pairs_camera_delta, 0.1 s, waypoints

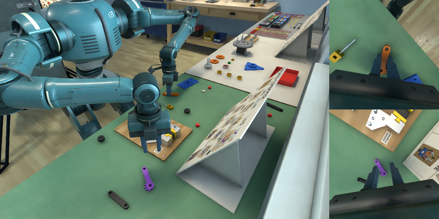R -38 115 567, 3 79 61, 99 -10 8, 30. L 23 -86 962, 2 79 61, 14 -61 78, 15. Base. Camera 1352, -2 -79 -61

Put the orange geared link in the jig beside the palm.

R: position x=-20 y=+24 z=-30 rotation rx=-0.3 ry=-11.4 rz=-8.4 | L: position x=+1 y=+0 z=+1 rotation rx=-0.1 ry=-0.4 rz=-0.3 grip=-15 | base forward=+1 left=+0 turn_left=+0.0
